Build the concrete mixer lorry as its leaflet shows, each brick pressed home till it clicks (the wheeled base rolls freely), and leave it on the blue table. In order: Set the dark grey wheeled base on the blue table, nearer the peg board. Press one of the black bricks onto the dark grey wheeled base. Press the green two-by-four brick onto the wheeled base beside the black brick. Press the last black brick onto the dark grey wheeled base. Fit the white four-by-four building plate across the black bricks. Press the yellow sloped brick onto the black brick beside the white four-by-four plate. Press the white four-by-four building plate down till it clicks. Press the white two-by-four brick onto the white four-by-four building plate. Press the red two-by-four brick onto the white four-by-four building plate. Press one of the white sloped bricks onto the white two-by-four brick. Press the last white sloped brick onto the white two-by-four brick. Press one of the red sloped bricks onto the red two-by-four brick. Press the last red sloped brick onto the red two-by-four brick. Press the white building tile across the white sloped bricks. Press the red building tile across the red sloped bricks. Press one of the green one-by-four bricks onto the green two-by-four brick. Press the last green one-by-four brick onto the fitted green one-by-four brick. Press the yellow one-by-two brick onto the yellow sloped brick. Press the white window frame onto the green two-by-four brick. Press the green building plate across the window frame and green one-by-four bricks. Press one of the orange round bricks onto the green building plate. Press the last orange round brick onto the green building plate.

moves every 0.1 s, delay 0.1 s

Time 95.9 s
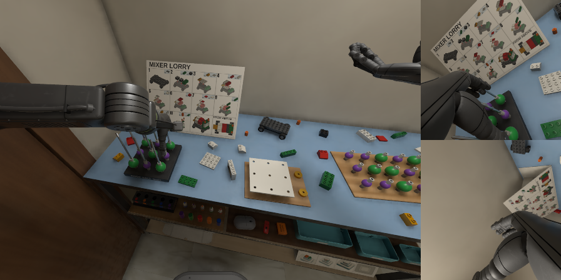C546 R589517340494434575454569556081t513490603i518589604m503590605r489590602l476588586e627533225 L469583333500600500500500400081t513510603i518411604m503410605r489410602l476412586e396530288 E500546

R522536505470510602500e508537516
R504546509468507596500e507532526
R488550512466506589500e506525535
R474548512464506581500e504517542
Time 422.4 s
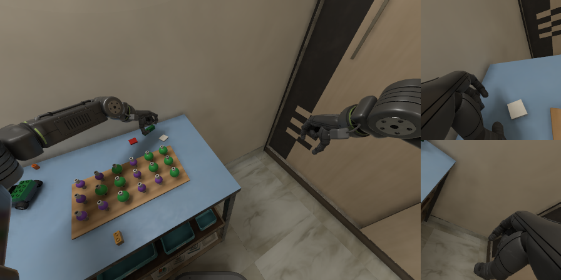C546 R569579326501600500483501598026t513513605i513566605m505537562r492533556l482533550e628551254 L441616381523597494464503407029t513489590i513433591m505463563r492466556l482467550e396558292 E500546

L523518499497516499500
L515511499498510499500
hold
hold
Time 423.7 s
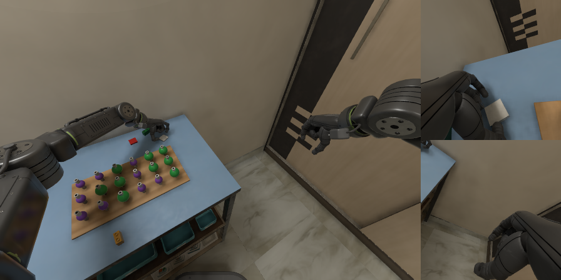C546 R569579326500600500483500598026t513513605i513566605m505537562r492533556l482533550e628551254 L447628381522597486448500415029t513489590i513433591m505463563r492466556l482467550e407568298 E500546

L500509499
hold
hold
hold
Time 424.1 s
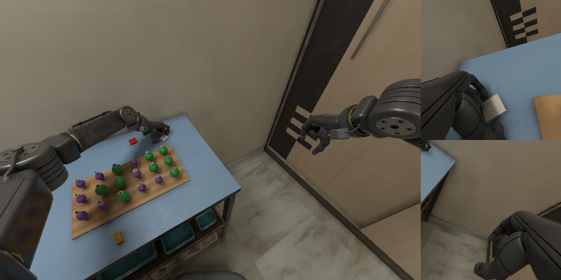C546 R569579326500600500483500598026t513513605i513566605m505537562r492533556l482533550e628551255 L447631382522597486448500415028t513489590i513433591m505463563r492466556l482467550e408570299 E500546

hold
Lt500495500i500505500
L500501499
hold
Li500505500
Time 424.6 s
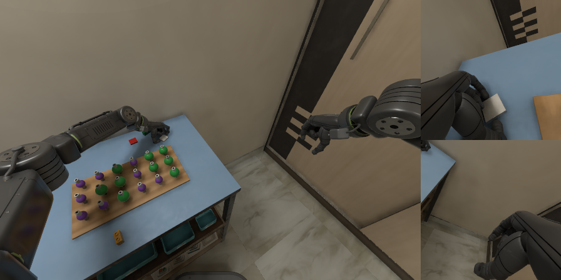C546 R569579327500600500483500598026t513513605i513566605m505537562r492533556l482533550e628551255 L447631382522597486448500415024t514486590i513437591m505463563r492466556l482467550e408570299 E500546

Lt500497500i500505500
hold
Li500505500
Lt500501500i500500501
Lt500499500i500502499m500500499r500500499
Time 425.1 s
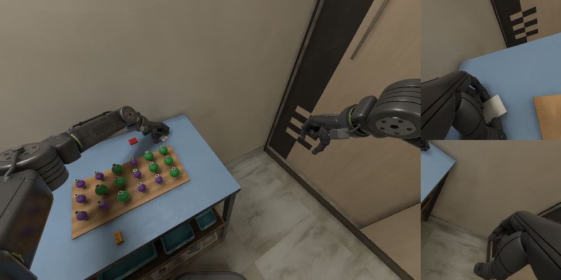C546 R569579327500600500483500598026t513513605i513566605m505537562r492533556l482533550e628551255 L447631382522597486448500415019t514484590i514442591m505463563r492466556l482467550e408570299 E500546

Lt500496499i501504498m500500497r500500497l501500498
hold
Lt500495500i501505499m500500497
Li501506499m500500497r500500498l500500498
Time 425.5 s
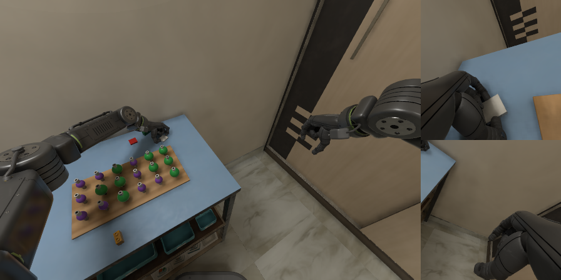C546 R569579327500600500483500598026t513513605i513566605m505537562r492533556l482533550e628551255 L447631381522597486448500415017t514482590i514442591m505463560r492466553l483467548e408570299 E500546

Lt500496499r499500498
Lm500500497r499500498l500500498
Lr500500498l500500498
hold
L500498499m500500498r500499498l500499498
L500494499
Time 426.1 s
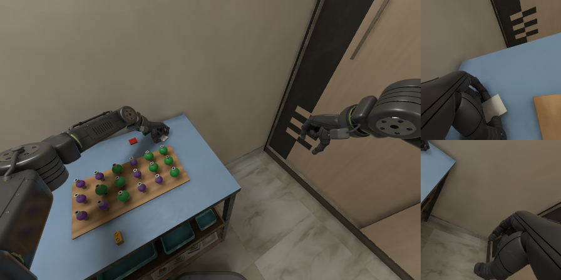C546 R569579327500600500483500598026t513513605i513566605m505537562r492533556l482533550e628551255 L447631382522597486448500415017t514482591i515442592m505463556r492467550l482467545e408570299 E500546

L500481499e495486499
L500460499500498500500t499499499i500505498m500499499r500499499l500499499
L500441498500495500500t499500499i500504499m500499500l500499500
L500430498500493500500m500500501r500499501l500500501
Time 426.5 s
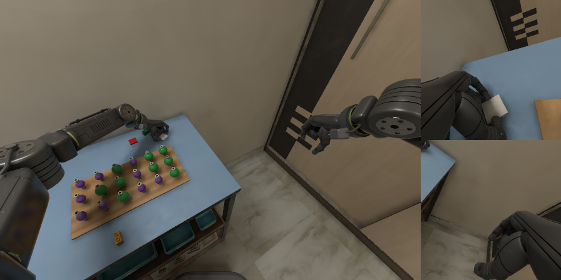C546 R569579326500600500483501598026t513513605i513566605m505537562r492533556l482533550e628551254 L447627381522597487448500414017t514481591i514442592m505463554r492466549l482466544e406567298 E500546

L493429494500492500500t500499499m500500502
Re500501502 L481434487500491500500t500497499e475465483
L467447478500491500500i501504498e468472473
L453462470500491500500t500496499i501505498m500500499r500500499l500500499e462480463
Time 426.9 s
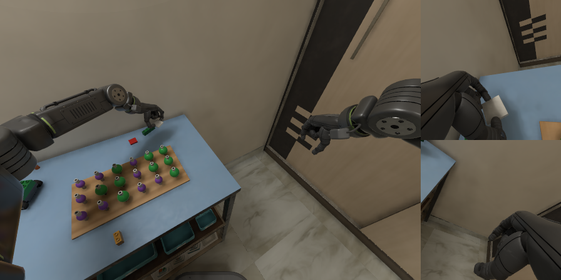C546 R569579326500600500483501598026t513513605i513566605m505537562r492533556l482533550e628551254 L446606380522597489455500410017t514482591i514443592m505463556r492465550l482466545e400556295 E500546

L444477464500491500500t500496498m500500498r500500498e460489456
L438488461499491499500i501506498l500499498e461496451
L436495459499491499500m500500498r500499498e465498451
L436498459499491500500
